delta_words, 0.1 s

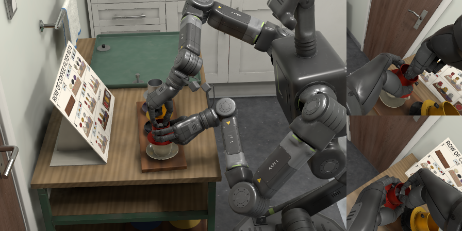R -64 957 1386, 0 100 -1, -94 0 -33, 3, tips 13 34 124, 16 59 125, 7 45 63, -10 43 56, -22 42 51. L -62 980 1386, -80 41 44, 49 0 87, 51, tips 15 -15 124, 24 -80 126, 7 -81 126, -10 -43 56, -22 -42 51. Base. Camera 1099, -1 56 83, 100 2 0

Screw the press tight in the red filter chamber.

R right 1 down 1 cw 6 close 3t511540478i509460474m500500501r500499500l500500500 L right 0 close 15t501470493i499515498m500513497r500501500l500500500 B500500500
